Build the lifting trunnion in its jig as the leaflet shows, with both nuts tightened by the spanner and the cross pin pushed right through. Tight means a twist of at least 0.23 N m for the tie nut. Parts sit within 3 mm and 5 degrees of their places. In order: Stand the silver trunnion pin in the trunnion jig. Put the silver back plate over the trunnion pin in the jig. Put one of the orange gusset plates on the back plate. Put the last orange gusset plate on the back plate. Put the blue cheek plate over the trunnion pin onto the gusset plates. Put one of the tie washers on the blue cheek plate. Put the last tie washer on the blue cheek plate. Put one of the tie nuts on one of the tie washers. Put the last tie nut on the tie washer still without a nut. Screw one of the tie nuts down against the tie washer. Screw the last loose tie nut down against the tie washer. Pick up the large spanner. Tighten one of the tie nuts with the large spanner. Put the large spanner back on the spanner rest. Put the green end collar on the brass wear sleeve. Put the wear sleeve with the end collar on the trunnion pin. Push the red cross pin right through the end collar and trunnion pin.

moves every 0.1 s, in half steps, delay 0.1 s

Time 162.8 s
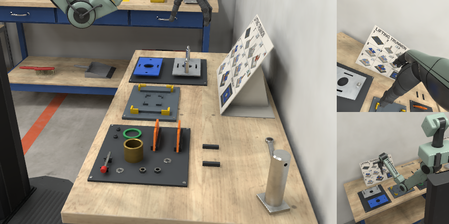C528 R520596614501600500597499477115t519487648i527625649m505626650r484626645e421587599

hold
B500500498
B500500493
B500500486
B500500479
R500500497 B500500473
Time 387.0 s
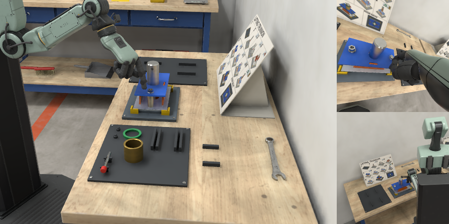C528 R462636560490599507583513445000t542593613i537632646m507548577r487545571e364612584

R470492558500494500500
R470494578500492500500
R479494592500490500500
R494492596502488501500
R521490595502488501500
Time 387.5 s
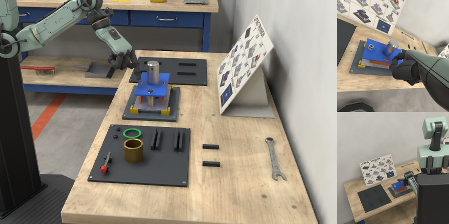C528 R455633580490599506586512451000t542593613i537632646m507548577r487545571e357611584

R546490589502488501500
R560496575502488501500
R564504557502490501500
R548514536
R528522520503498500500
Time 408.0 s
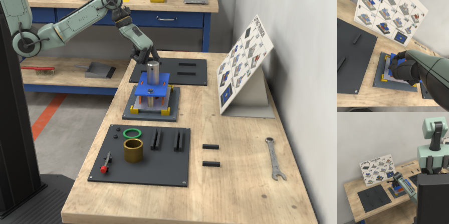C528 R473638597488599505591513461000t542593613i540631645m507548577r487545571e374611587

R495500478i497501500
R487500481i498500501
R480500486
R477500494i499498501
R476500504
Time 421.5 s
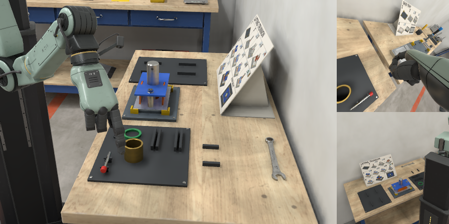C528 R464620443495599512542513410000t542593613i537632645m507548577r487545571e393608503

B524500500
B513500500
B504500501
B500500505
B500500511
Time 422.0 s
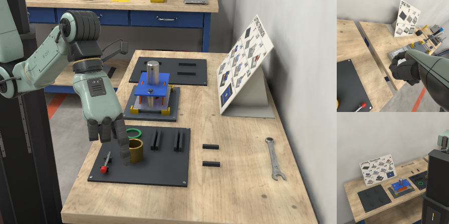C528 R467620438495599512543513410000t542593613i537632645m507548577r487545571e395608497

B500500518
B500500524
R503500500 B500500529
B500500535
B499500540
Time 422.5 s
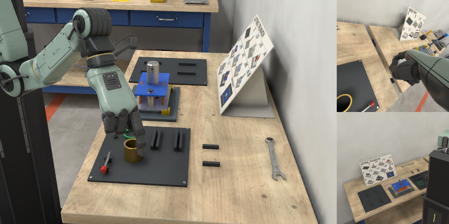C528 R476620448494599511551513415000t542593613i537632645m507548577r487545571e399608500

R499500502 B499500545
B500500549
B501500554
B500500557
R502500501 B500500561
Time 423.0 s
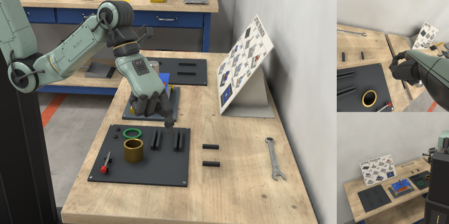C528 R490620471492599510567513427000t542593613i537632645m507548577r487545571e404608507

B500500563
B500500565
B500500567
B500500568
B500500569
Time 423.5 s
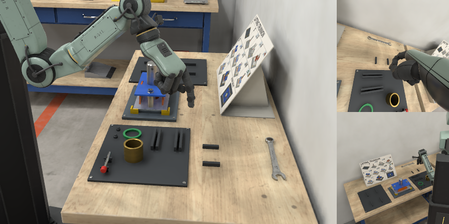C528 R501620505489599507583513446000t542593613i537632645m507548577r487545571e409608517

B500500568
B500500567
B500500566
B500500565
B500500562
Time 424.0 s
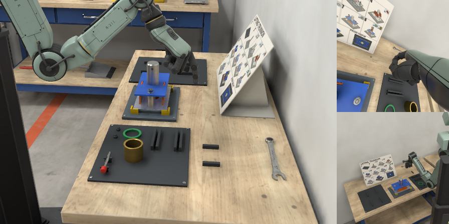C528 R503620540488599504594513469000t542593613i537632645m507548577r487545571e412608529

B500500559
B500500556
B500500552
B500500548
B500500543
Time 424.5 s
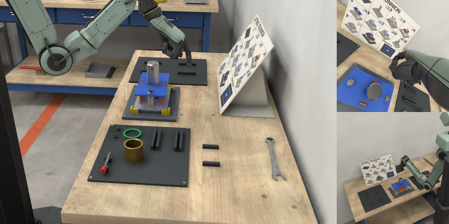C528 R499620569487599501599513489000t542593613i537632645m507548577r487545571e411608539

B500500538
B500500533
R500500497 B500500527
B500500521
B500500515
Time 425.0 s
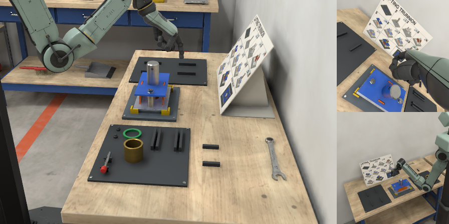C528 R493620584487599500599513501000t542593613i537632645m507548577r487545571e410608544

R501500498 B500500510
hold
hold
hold
R513502485500502500500
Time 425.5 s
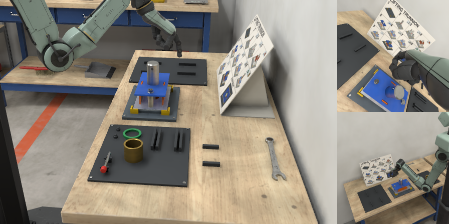C528 R493620586487599500599513503000t542593613i537632645m507548577r487545571e410608545

R525504466500504500500
R537512445500508500500
R547520427500510500500
R555524416500510500500
R561526413500510500500
